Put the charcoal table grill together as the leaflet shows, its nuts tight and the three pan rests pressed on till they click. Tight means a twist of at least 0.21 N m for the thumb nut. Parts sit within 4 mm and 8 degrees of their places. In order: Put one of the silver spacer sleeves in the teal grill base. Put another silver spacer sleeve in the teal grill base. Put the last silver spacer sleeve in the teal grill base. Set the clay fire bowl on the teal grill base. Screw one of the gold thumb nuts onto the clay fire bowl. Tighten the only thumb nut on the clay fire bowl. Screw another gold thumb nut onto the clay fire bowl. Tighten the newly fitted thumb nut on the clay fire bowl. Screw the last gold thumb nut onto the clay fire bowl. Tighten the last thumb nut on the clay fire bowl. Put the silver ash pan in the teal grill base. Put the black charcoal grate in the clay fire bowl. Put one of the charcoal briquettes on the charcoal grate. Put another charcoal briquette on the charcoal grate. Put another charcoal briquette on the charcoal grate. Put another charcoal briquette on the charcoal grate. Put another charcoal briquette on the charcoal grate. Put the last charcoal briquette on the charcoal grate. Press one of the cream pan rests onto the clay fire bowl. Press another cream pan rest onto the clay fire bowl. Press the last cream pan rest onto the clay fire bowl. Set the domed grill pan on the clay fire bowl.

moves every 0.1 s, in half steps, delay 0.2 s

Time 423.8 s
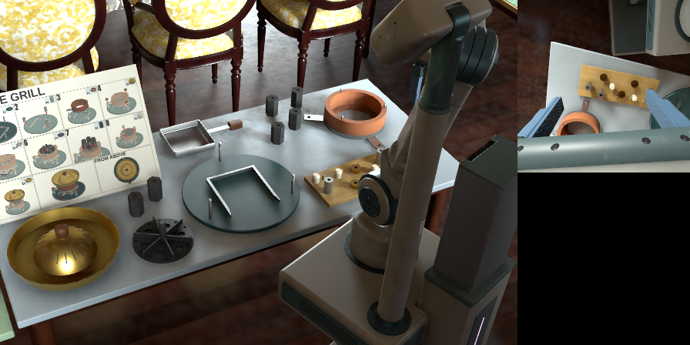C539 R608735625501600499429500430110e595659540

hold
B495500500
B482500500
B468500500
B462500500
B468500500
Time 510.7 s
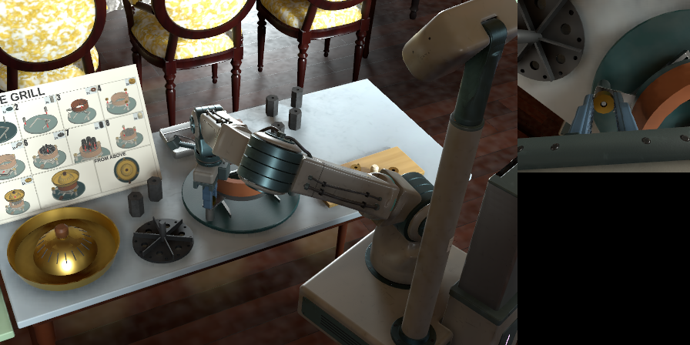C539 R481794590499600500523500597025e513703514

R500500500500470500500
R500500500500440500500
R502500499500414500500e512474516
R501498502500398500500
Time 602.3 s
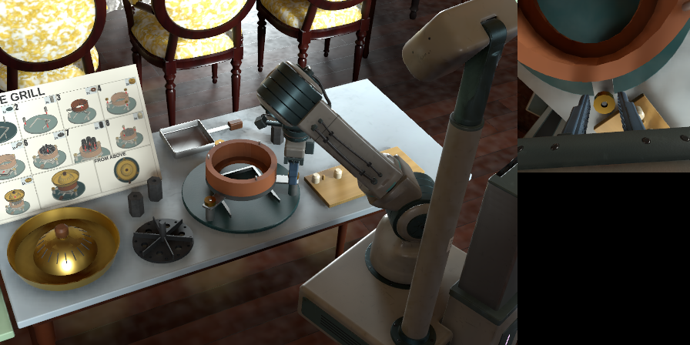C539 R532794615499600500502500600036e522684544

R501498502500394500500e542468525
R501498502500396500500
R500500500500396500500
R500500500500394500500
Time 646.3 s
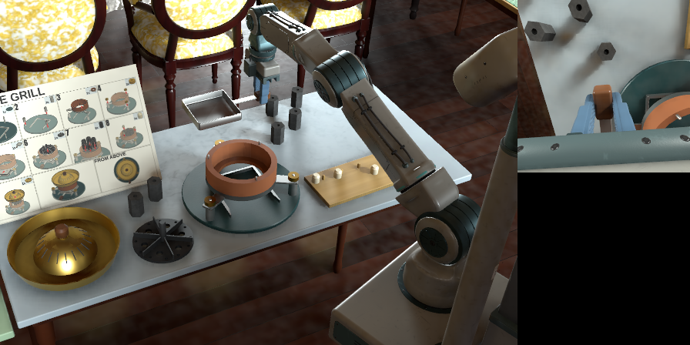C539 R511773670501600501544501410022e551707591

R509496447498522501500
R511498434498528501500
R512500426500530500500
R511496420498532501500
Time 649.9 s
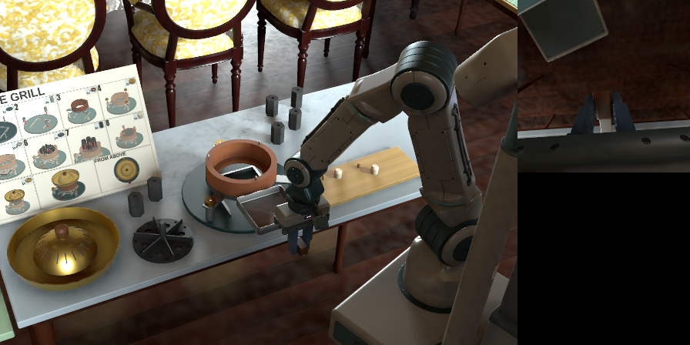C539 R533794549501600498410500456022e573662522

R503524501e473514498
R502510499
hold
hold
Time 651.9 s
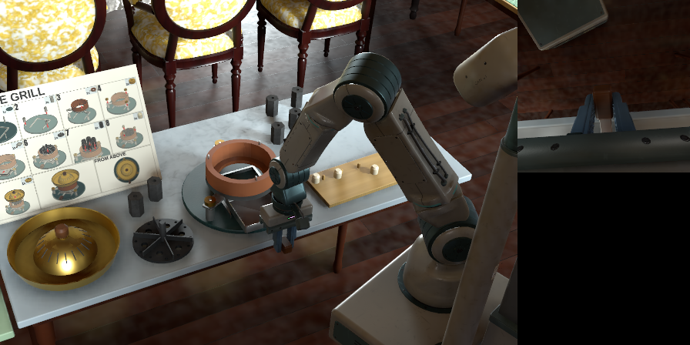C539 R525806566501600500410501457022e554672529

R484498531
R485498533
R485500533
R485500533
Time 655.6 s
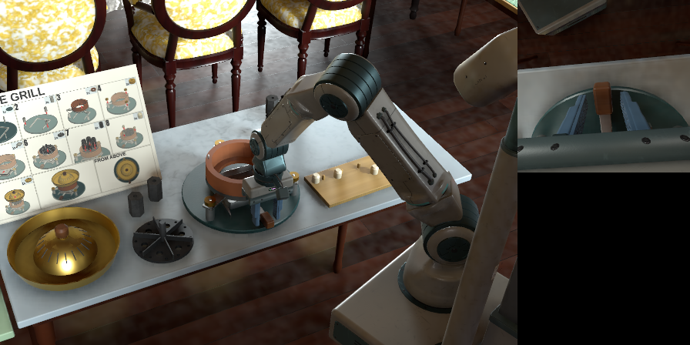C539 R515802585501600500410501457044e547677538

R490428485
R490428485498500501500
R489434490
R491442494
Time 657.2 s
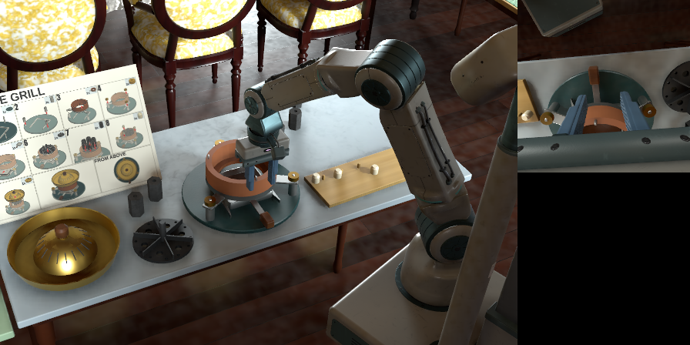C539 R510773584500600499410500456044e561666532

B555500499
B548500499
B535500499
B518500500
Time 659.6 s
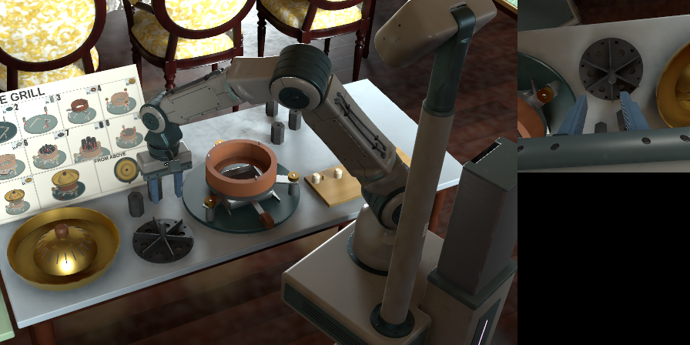C539 R457780574501600499410500456044e524676540

R499534498
R500516500
hold
hold
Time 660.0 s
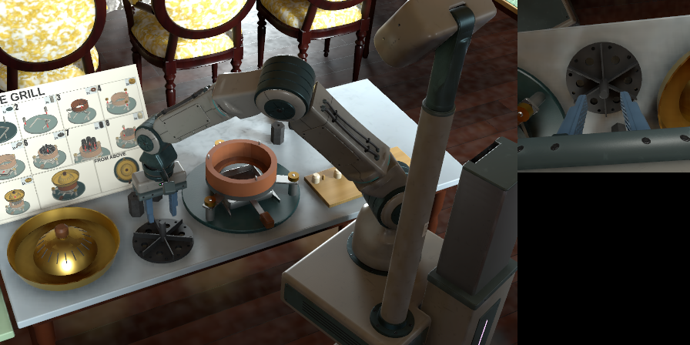C539 R455790572501600499410500456044e519680540

R501506502
R501514502
R501526502
R498532501
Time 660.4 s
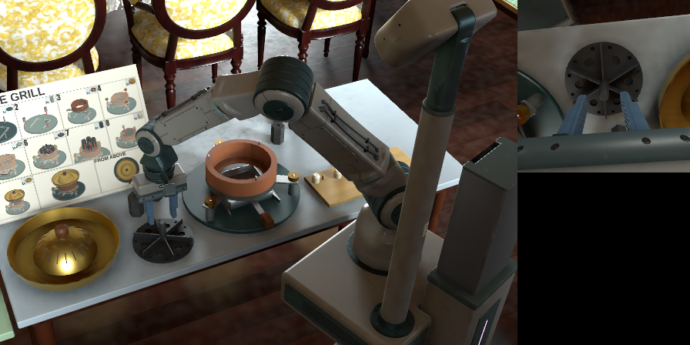C539 R455792572501600499410500456044e518681540

R499536503
R499536503
R501530502502498499500
R500518500
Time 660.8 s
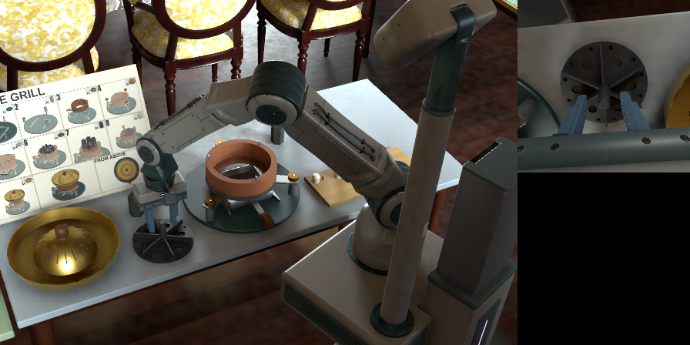C539 R455799572501600499410500456044e515683541

R500508500500500500500
hold
hold
R502500499500500500460
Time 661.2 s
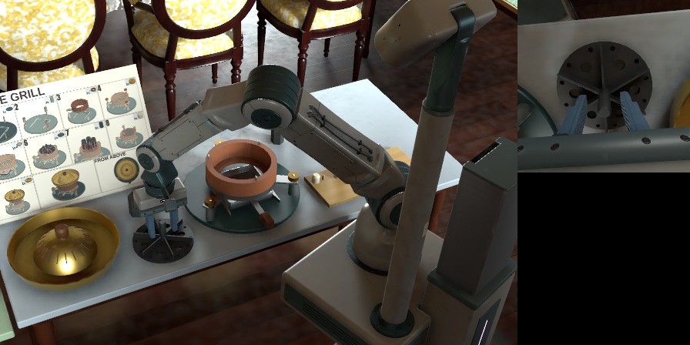C539 R455802572501600500410501456044e513686541

R502500499500500500460
R500500500500500500460
hold
hold
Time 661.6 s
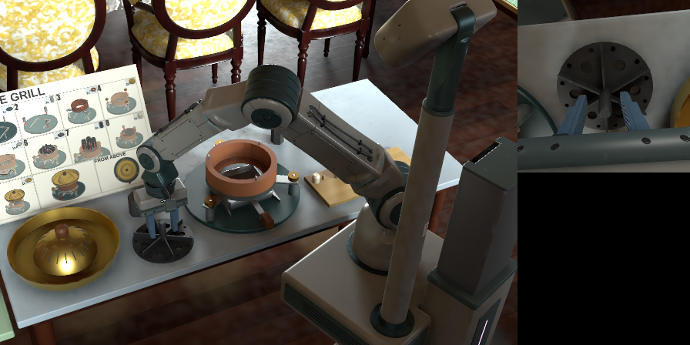C539 R455802572501600499410501456044e513686541

R500500500500500500464
hold
hold
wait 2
R500490500
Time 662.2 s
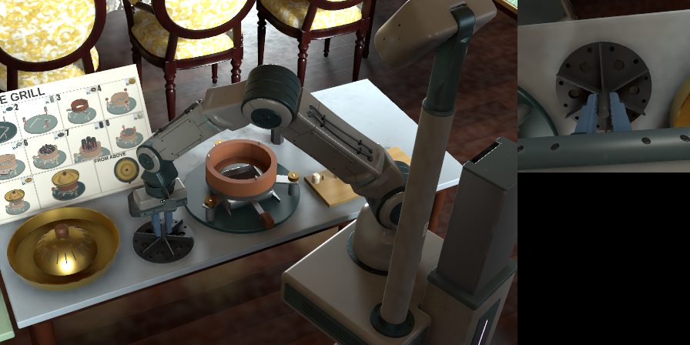C539 R455802572501600499410501456016e513686541

R500478500
R498454501
R498434501
R501412502e538466493
R503404501
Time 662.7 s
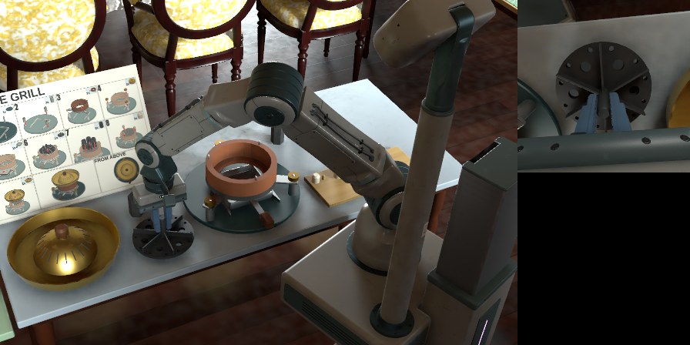C539 R455797572502600499410501456016e514684541

R501400502
R501404502
R506410510500498500500
R520420520
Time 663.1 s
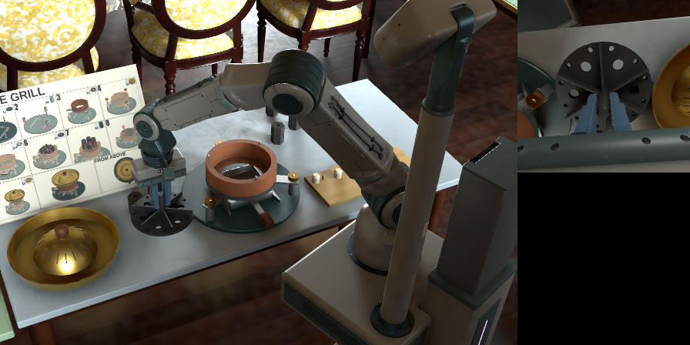C539 R455779572501600499410501456016e523677540

R539448539
R556474555
R564490564
R564492564
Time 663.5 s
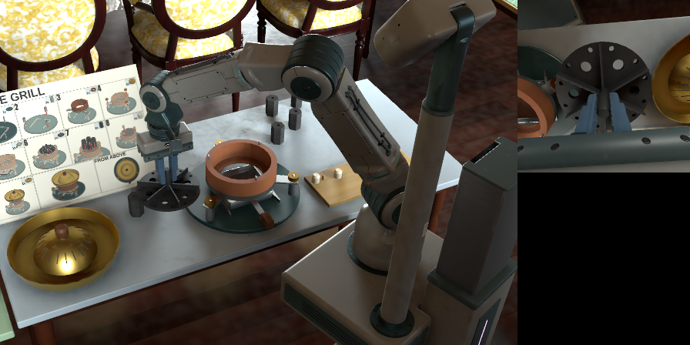C539 R461766578502600499411501455016e531671542

R563494562500498500500e530484521
R563496562
R563496562
R564494564
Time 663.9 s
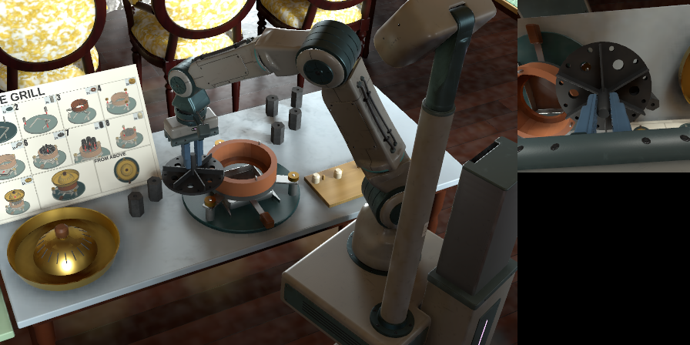C539 R474766591501600499411501454016e538667548

R564492564
R562492565
R562492565
R560494561
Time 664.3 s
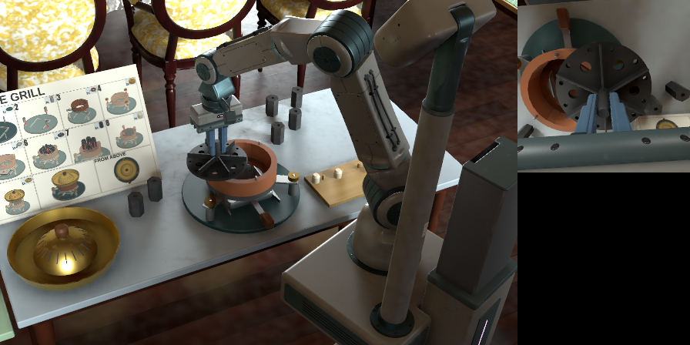C539 R487766604501600499411501454016e543664553

R550508546
R536522531500498500500
R519528514
R506520506500500500500e479508501
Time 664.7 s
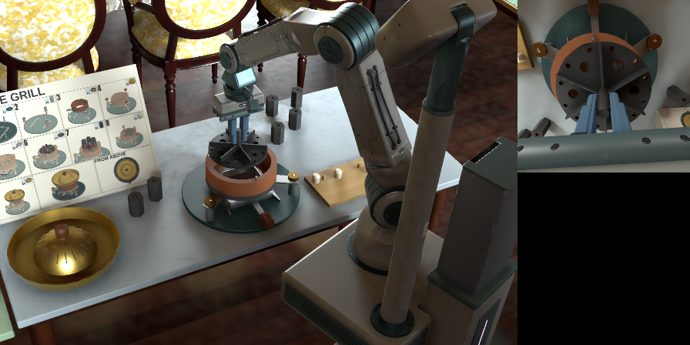C539 R498767616501600499411501454016e546663558

R500508500
R499498498
hold
hold
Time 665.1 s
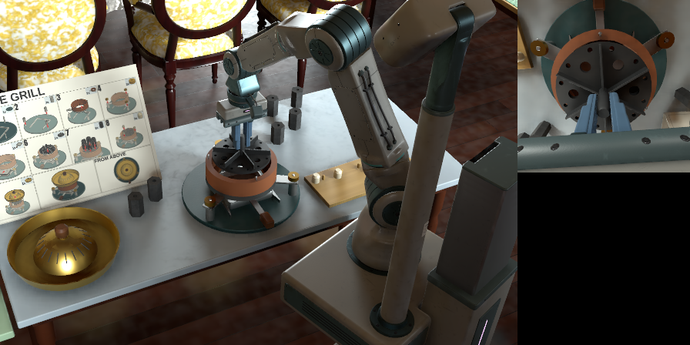C539 R499772617501600499411501454016e543664559

hold
R500500500
R500508500
R502510499
R502508499
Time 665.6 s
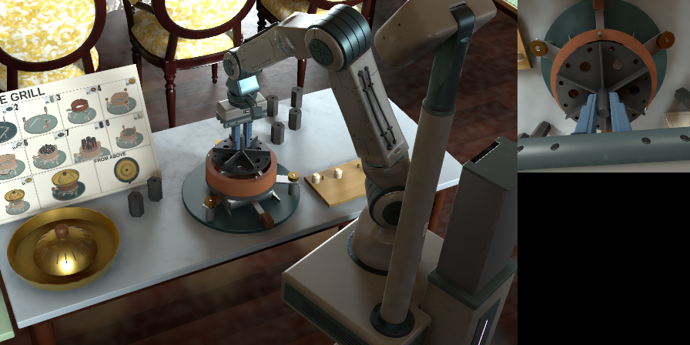C539 R499772617501600499411501454016e543664559

R502504499
R499504498
R499504498
R502504499
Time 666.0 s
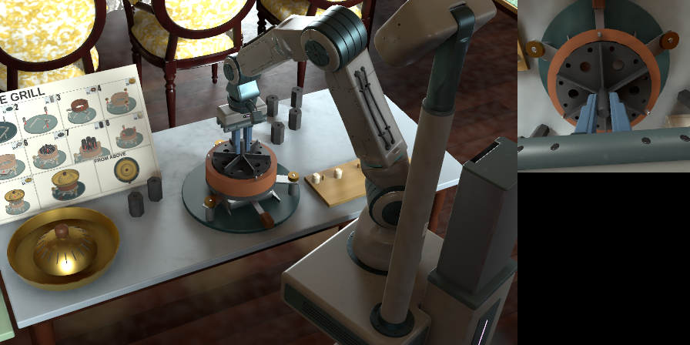C539 R499776617501600499411501454016e541665559

R503506501
R502506499
R500502500
hold
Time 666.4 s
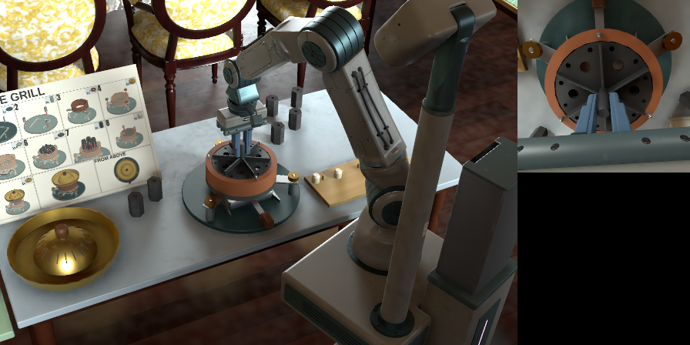C539 R500778617501600499411501454016e540666560

hold
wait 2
R502500499
R502508499
R502514499
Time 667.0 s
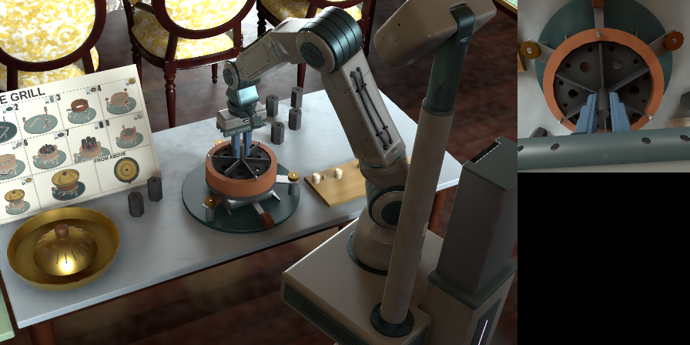C539 R499779617501600499411501454016e539666560

R500514500
R500514500
R500514500
R501512502
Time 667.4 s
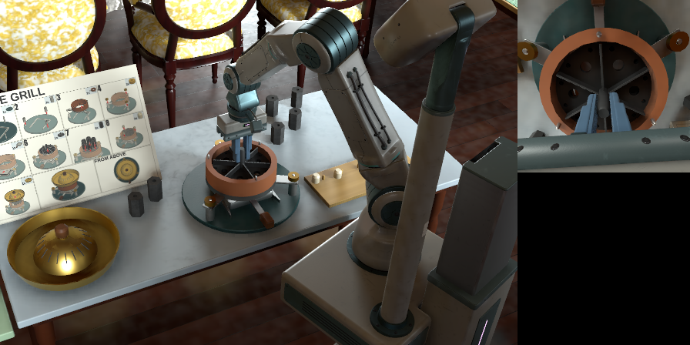C539 R500782617501600499411501454016e537667561

R500508500
R502504499
R502502499
R500500500
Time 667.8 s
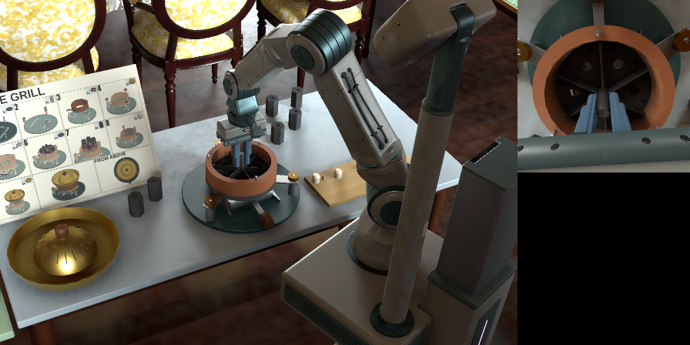C539 R499786617501600499411501454016e534669562

hold
hold
R500502500500500500524
hold
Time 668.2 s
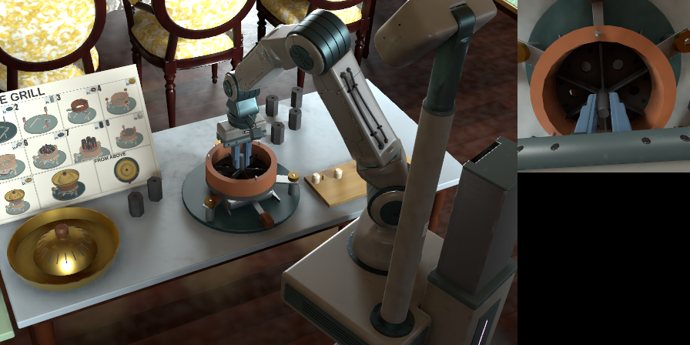C539 R499787617501600499411500454016e534669562

hold
hold
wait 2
R502490499
R503476501
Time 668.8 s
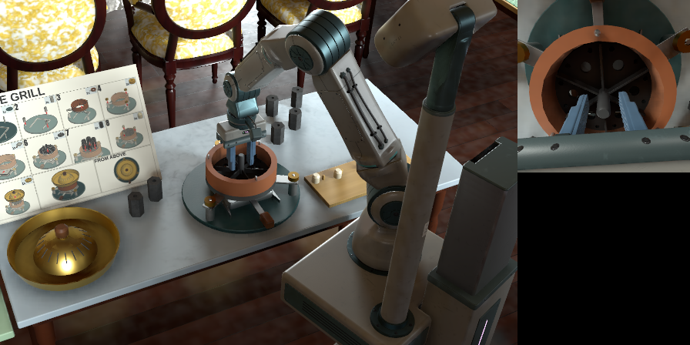C539 R499787617501600499411500454040e534669562

R499452503
R491434501
R463436497
R434452492500502500510
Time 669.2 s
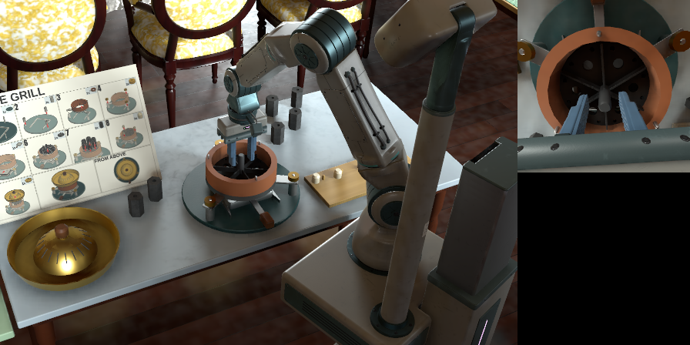C539 R500782617501600499411500454040e537667561

R409478491
R398494491500502500500e436536488
R393504487500502500500
R389508482500502500500
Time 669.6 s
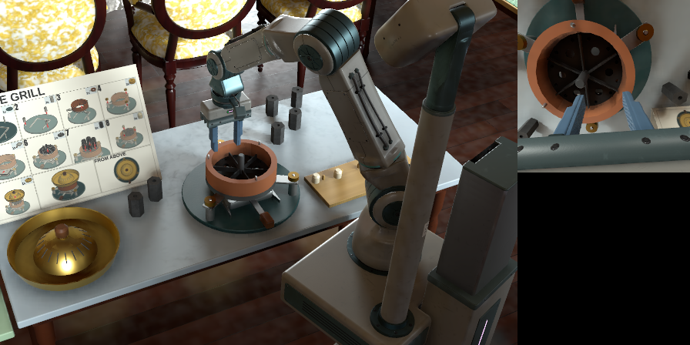C539 R487772616501600499411500454050e536668559

R391508481500502500500
R395512483
R406530486501502502500
R423552490
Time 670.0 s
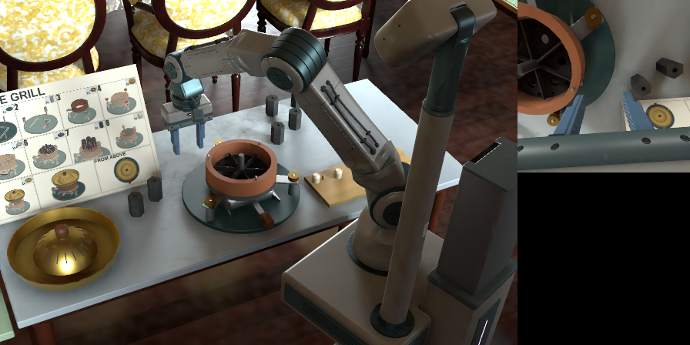C539 R468773613501600499410501456050e521677557

R449568494
R472572497
R486556500500502500500
R492534503
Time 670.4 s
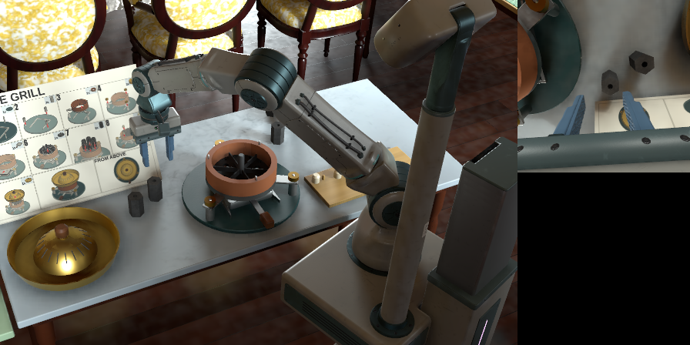C539 R448782610501600500410501457050e510688559

R497516502
hold
hold
hold
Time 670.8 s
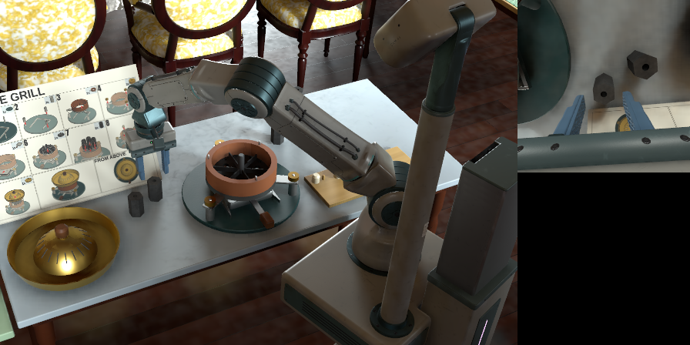C539 R446791611502600499410501457050e506693560

R500504500
R498510501
R498518501499502503500
R499524503
R501528502500504500500
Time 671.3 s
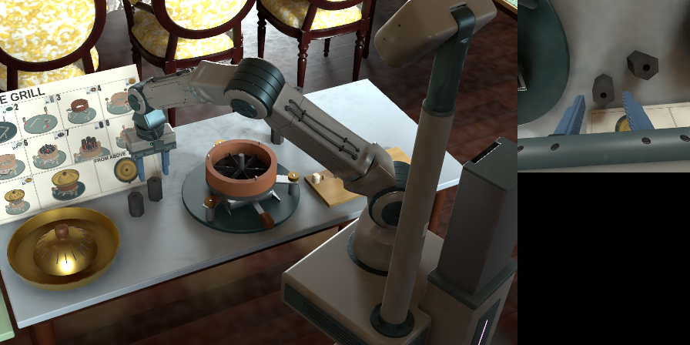C539 R446792611501600500409501458050e505694560

R499530503
R498522501500502500500
R501514502
hold
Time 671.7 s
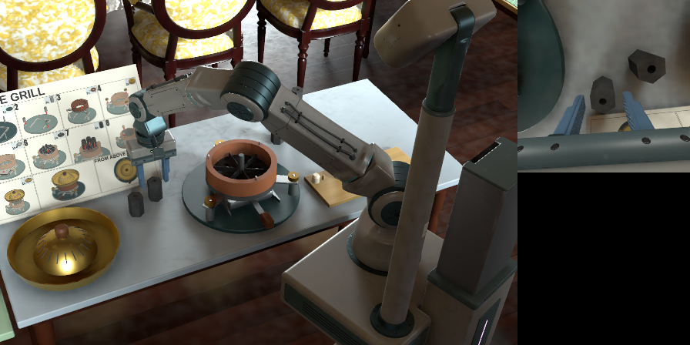C539 R446798611501600499409501460050e504696561

hold
hold
R500500500500500500495
R500500500
R500500500500500500495
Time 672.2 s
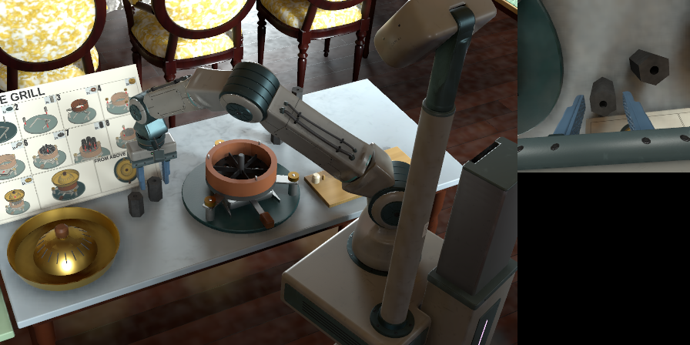C539 R446799611501600499408500460050e503697561

Re498500494
R500500500500500500495
R500500500
R500500500500500500495
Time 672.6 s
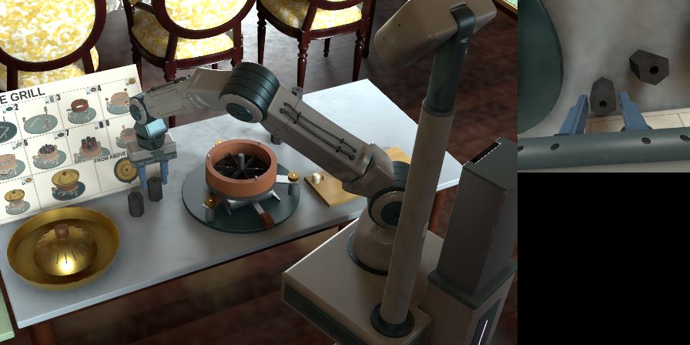C539 R446799611501600499408500460042e503697561

hold
R500498500501500502495
hold
hold
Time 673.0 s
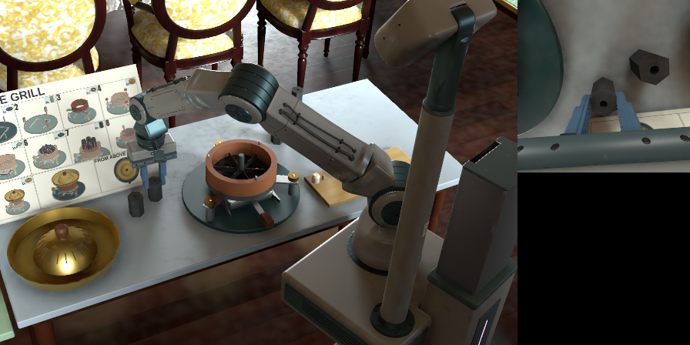C539 R446799611501600499408500460032e503697561

hold
R502490499
R502476499
R502450499
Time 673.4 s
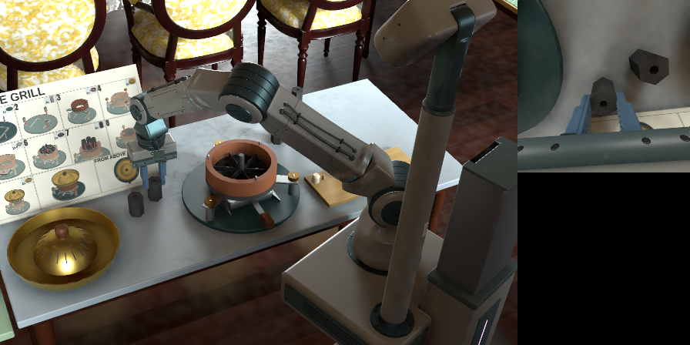C539 R446799611500600500408500460032e503697560

R503428501499500498500
R502410499
R502402499
R500398500500498500500e529468494
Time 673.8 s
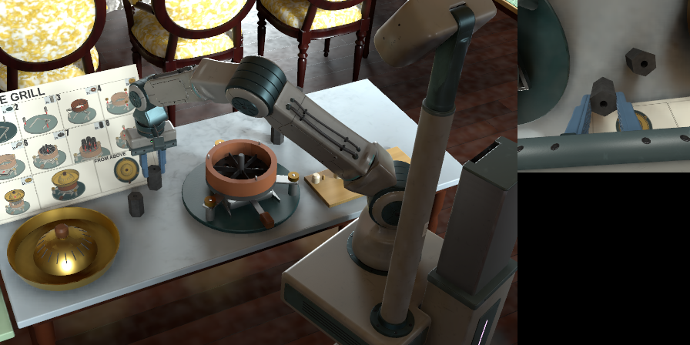C539 R446788611500600500408500460032e506692560

R511402502
R542426502
R575454502499498498500
R595478501
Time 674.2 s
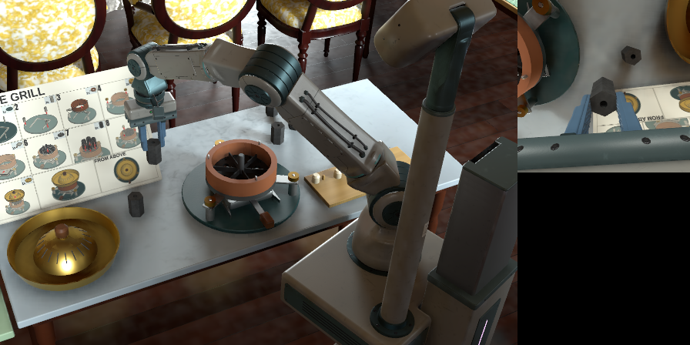C539 R448767611500600500409500459032e513685558

R601490503499498498500
R603496501500498500500
R601498503500498500500e566458492
R599508504
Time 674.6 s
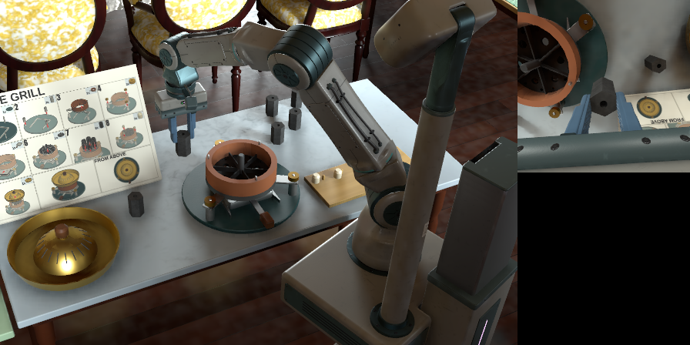C539 R467763611501600499409500458032e526674557

R590522504499498498500
R563546503
R532562499
R510556496
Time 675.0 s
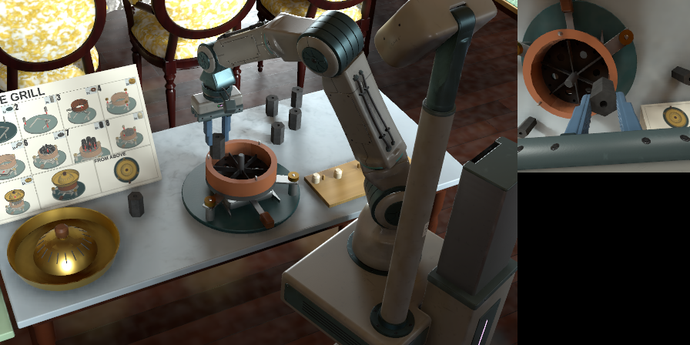C539 R487766612500600499410500456032e539666556

R504534500
R503516501
hold
hold
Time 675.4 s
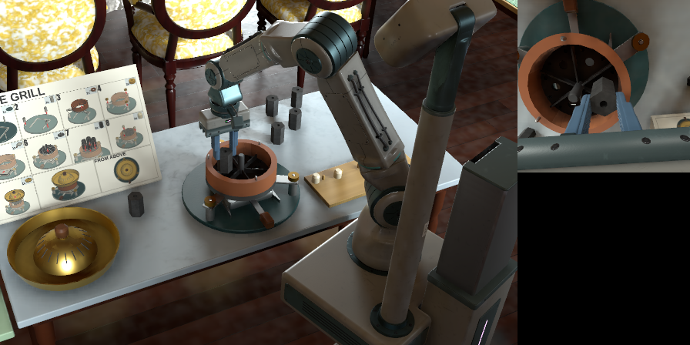C539 R490776612501600499410500456032e536667557

hold
R498504501
R497510502
R497514502
R498516501
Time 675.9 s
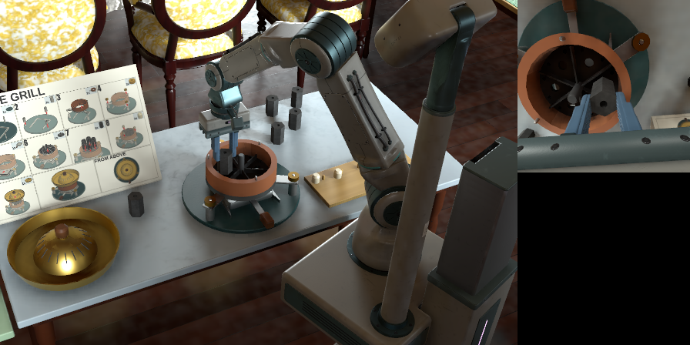C539 R489777612501600499410500456032e536668557

R500516500
R500514500
R500510500
R500508500
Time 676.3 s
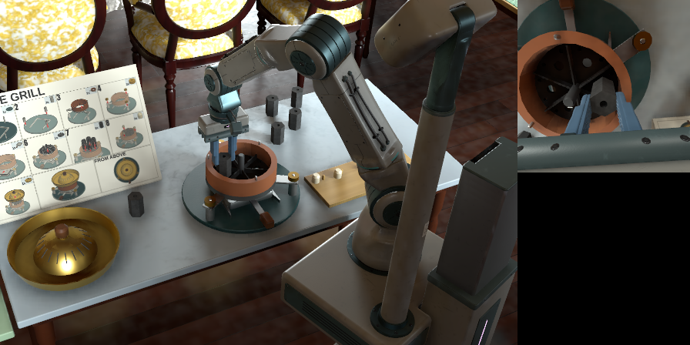C539 R489780612501600499410500456032e534669558

hold
hold
hold
R500500500500500500514
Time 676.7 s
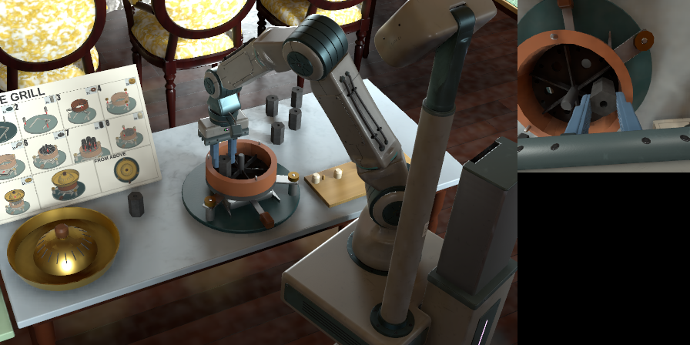C539 R489782612501600499410500456032e533670558

R500500500500500500511
hold
hold
hold
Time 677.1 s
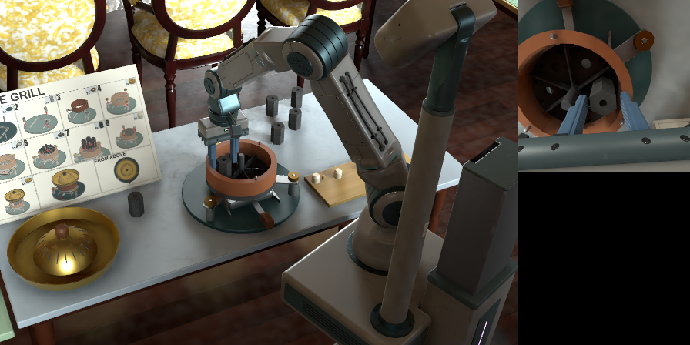C539 R489782612501600499410500456043e532670558

hold
R500492500
R500484500
R498468501
R496456500500498500500
R477456493500486500500
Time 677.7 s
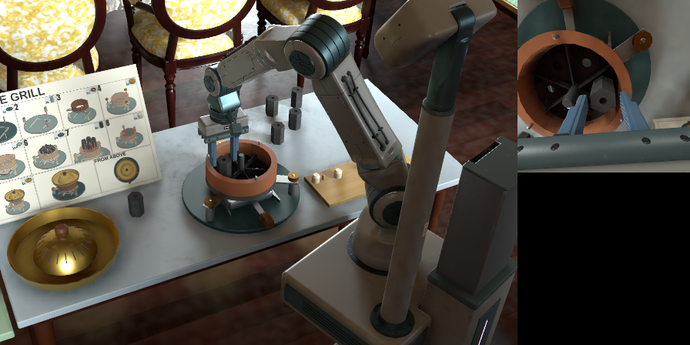C539 R489780612501600499410500456043e533669558

R458468486502470499508
R441486481502462499500e477512491
R432498479500460500500
R431504480500460500500
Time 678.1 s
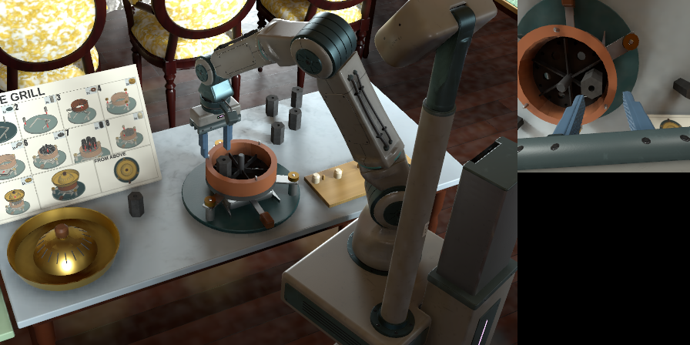C539 R483772610501600500417501444051e536668557

R431504480500462500500
R431504477500462500500
R433504476500462500500
R432504479498462501500
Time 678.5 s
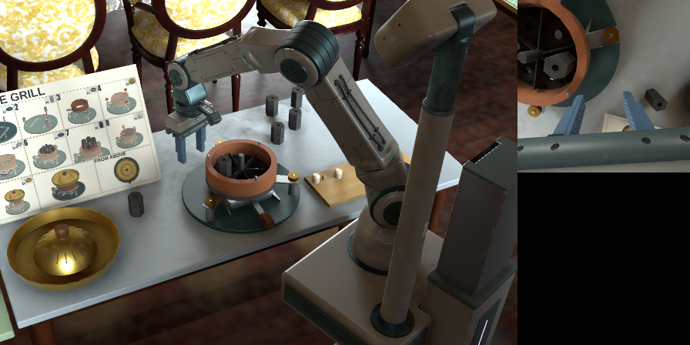C539 R468772606502600500436501423051e529672557

R429504481498460501500
R430504483501460502500
R433506481501462502500
R439516482500462500500
